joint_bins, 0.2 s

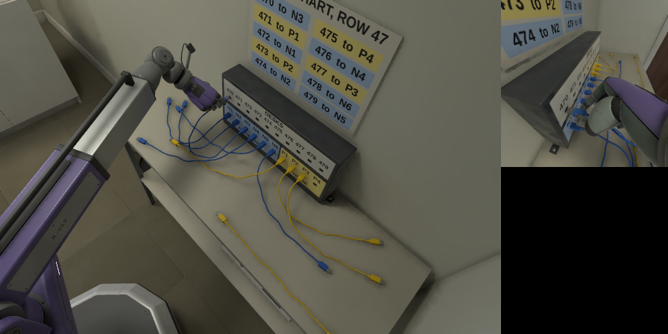R joints -38 96 226 -47 -84 130, 756 359 163, 59 16 -79, 21 -98 -4, 0, tips 16 38 121, 16 60 122, 7 33 70, -8 29 64, -17 31 56. Torso joints 542. Base. Camera 419 -312 873, 33 46 -82, 85 -52 5

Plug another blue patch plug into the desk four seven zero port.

129 128 133 131 128 126 1 128 128 128 128 128 128 128 128 128 128 128 128 128 128 128 128 128 128 128
